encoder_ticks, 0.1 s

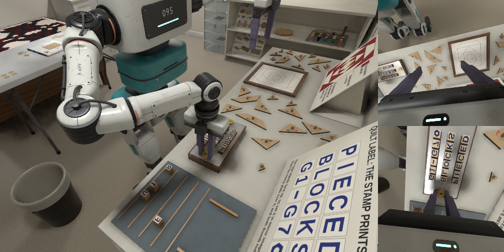R joints 70 39 -83 108 -106 89 -30, 419 -153 831, 0 0 -100, 99 14 0, 23. L joints 105 78 -83 123 -75 106 -132, 339 340 1037, 0 0 -100, 0 100 0, 128. Torso joints 358. Base. Camera 691 -540 1387, -49 56 -67, 77 63 -4
2847,2496,1103,3279,837,3065,1709,23,3240,2931,1107,3448,1194,3257,545,128,358,0,0,2048

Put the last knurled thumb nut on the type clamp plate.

2825,2491,1128,3275,825,3082,1988,15,3240,2931,1107,3448,1194,3257,545,128,358,0,0,2048
